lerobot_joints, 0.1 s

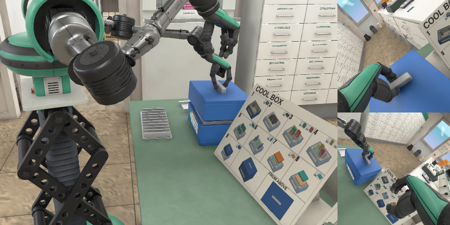R joints 2 80 27 124 83 -83 20, 401 -341 413, 0 0 -100, 98 20 0, 36, tips 15 21 124, 24 73 126, 6 72 125, -10 41 66, -22 39 60. L joints 73 8 -77 64 47 -63 44, 602 -67 202, -4 -3 -100, -96 27 3, 14, tips 16 -33 124, 23 -62 126, 6 -62 125, -10 -43 56, -22 -42 51. Torso joints 365. Base. Camera -86 -1085 630, 38 83 -41, 91 -41 1
{"right_j1.pos": 1.6, "right_j2.pos": 79.6, "right_j3.pos": 27.1, "right_j4.pos": 124.4, "right_j5.pos": 83.5, "right_j6.pos": -83.2, "right_j7.pos": 19.7, "right_grip.pos": 38, "right_thumb_x.pos": 15.1, "right_thumb_y.pos": 21.4, "right_thumb_z.pos": 124.2, "right_index_x.pos": 24.0, "right_index_y.pos": 72.7, "right_index_z.pos": 125.8, "right_middle_x.pos": 6.2, "right_middle_y.pos": 72.4, "right_middle_z.pos": 125.4, "right_ring_x.pos": -9.7, "right_ring_y.pos": 40.5, "right_ring_z.pos": 65.7, "right_little_x.pos": -21.6, "right_little_y.pos": 38.7, "right_little_z.pos": 59.9, "left_j1.pos": 73.1, "left_j2.pos": 7.7, "left_j3.pos": -76.9, "left_j4.pos": 64.1, "left_j5.pos": 47.1, "left_j6.pos": -62.6, "left_j7.pos": 44.4, "left_grip.pos": 14, "left_thumb_x.pos": 15.7, "left_thumb_y.pos": -32.7, "left_thumb_z.pos": 124.2, "left_index_x.pos": 23.2, "left_index_y.pos": -61.6, "left_index_z.pos": 125.7, "left_middle_x.pos": 5.7, "left_middle_y.pos": -61.6, "left_middle_z.pos": 124.6, "left_ring_x.pos": -10.4, "left_ring_y.pos": -43.1, "left_ring_z.pos": 56.1, "left_little_x.pos": -22.0, "left_little_y.pos": -41.6, "left_little_z.pos": 51.2, "t1.pos": 365.4, "forward.pos": 0.0, "left.pos": 0.0, "turn_left.pos": 0.0}

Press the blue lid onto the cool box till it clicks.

{"right_j1.pos": 1.5, "right_j2.pos": 79.4, "right_j3.pos": 27.2, "right_j4.pos": 124.4, "right_j5.pos": 83.4, "right_j6.pos": -83.4, "right_j7.pos": 19.6, "right_grip.pos": 38, "right_thumb_x.pos": 15.3, "right_thumb_y.pos": 21.5, "right_thumb_z.pos": 124.2, "right_index_x.pos": 24.0, "right_index_y.pos": 72.7, "right_index_z.pos": 125.8, "right_middle_x.pos": 6.7, "right_middle_y.pos": 72.7, "right_middle_z.pos": 125.3, "right_ring_x.pos": -9.7, "right_ring_y.pos": 40.5, "right_ring_z.pos": 65.2, "right_little_x.pos": -21.5, "right_little_y.pos": 38.7, "right_little_z.pos": 60.0, "left_j1.pos": 74.0, "left_j2.pos": 6.9, "left_j3.pos": -78.9, "left_j4.pos": 63.9, "left_j5.pos": 46.4, "left_j6.pos": -62.8, "left_j7.pos": 45.7, "left_grip.pos": 0, "left_thumb_x.pos": 19.8, "left_thumb_y.pos": -60.6, "left_thumb_z.pos": 112.2, "left_index_x.pos": 20.7, "left_index_y.pos": -45.7, "left_index_z.pos": 119.4, "left_middle_x.pos": 5.4, "left_middle_y.pos": -49.4, "left_middle_z.pos": 119.1, "left_ring_x.pos": -10.8, "left_ring_y.pos": -42.6, "left_ring_z.pos": 55.6, "left_little_x.pos": -21.3, "left_little_y.pos": -40.7, "left_little_z.pos": 52.0, "t1.pos": 365.6, "forward.pos": 0.1, "left.pos": 0.1, "turn_left.pos": 0.0}
